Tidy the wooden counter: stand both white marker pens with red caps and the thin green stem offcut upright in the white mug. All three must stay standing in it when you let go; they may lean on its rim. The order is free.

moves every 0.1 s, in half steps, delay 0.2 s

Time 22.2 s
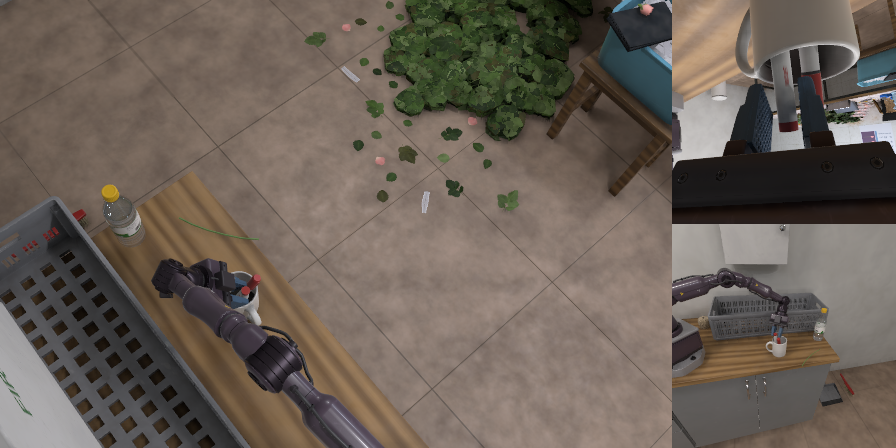C565 R471842368560580510483500599028e493768316

hold
hold
R491468498
R483438496500500503500
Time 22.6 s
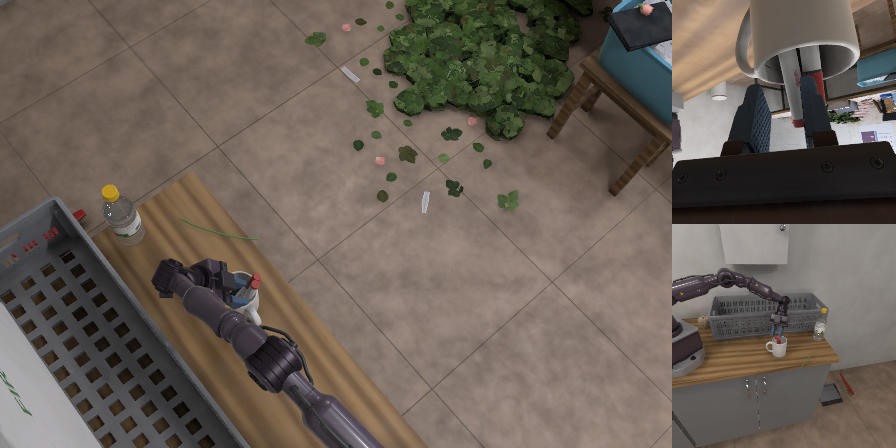C565 R471842368560580510483500599028e493768316

R480446502497504516500
R487472513495510532506
R491492529494514542500
R491508542495516547500
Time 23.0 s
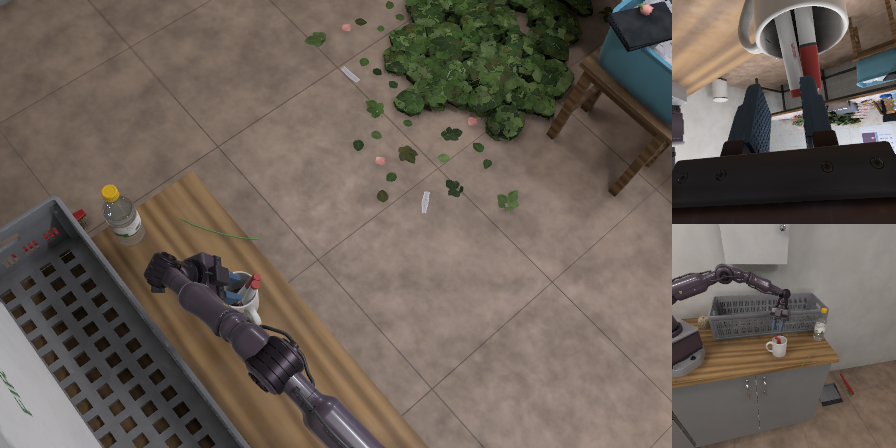C565 R468832368553584508485500599028e496761316

R495522553496518551500e553498546
R499530561496518551500
R499536567499516551500
R498536571502516551500
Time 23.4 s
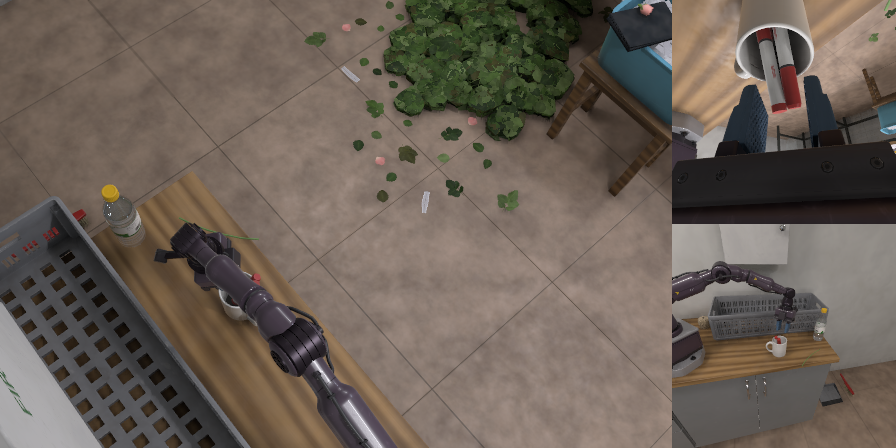C565 R466834378520598500498500600034e506761325

R500536572504516552500
R503536572504516552500
R501538571506516552500
R497538570508516550500
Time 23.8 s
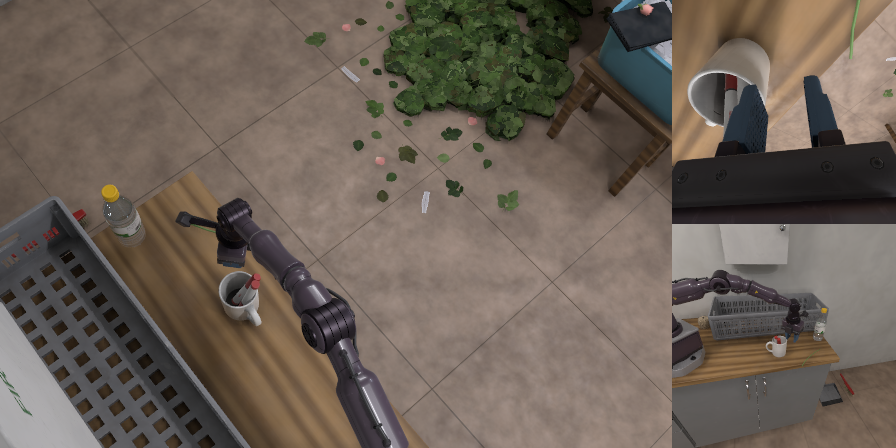C565 R465841393482598501510500600034e518768334

R498540566511518550500
R501542555512518549500
R501540540511516543500
R498536524509512536500
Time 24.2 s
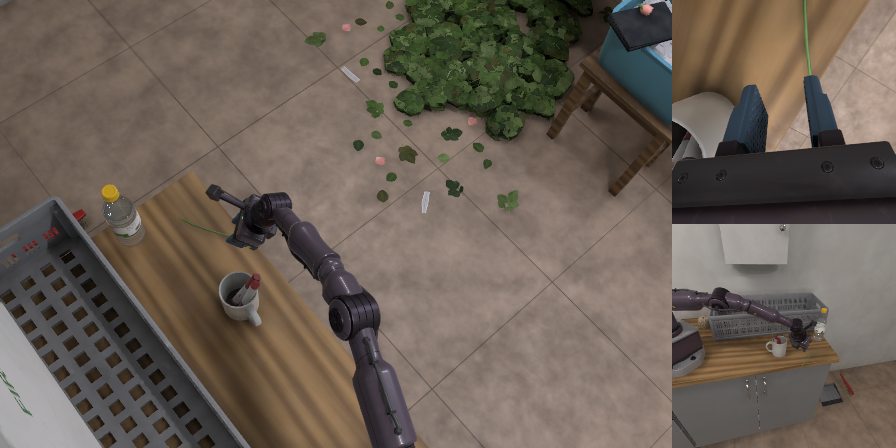C565 R465849408448585512522500597034e528781340

R497522510506506521500
R497508503504502508500
R500500500
hold
